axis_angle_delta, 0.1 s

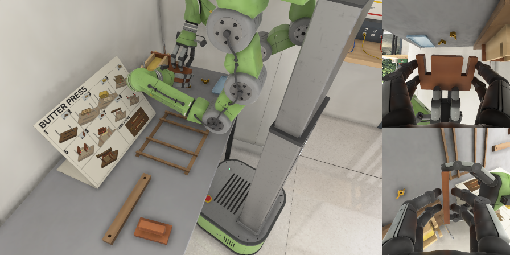R 403 24 188, -3 45 -89, -5 89 45, 17, tips 18 -17 147, 18 17 147, -18 17 147, -18 -17 146. L 401 47 157, 6 -89 -45, 100 7 -1, 106, tips 19 62 147, 18 -60 147, -18 -61 147, -18 61 147. Base. Camera -200 742 819, 41 -54 -74, -79 -61 0

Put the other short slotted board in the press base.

right gripper: 0.9; thumb: 0.0 0.5 0.0; index: 0.0 -0.5 0.0; middle: 0.0 -0.5 0.0; ring: 0.0 0.5 0.0
left position: 0.0 0.0 0.0; gripper: 9.1; thumb: 0.0 -1.7 0.2; index: 0.0 2.9 0.1; middle: 0.0 2.7 0.1; ring: 0.0 -3.0 0.2
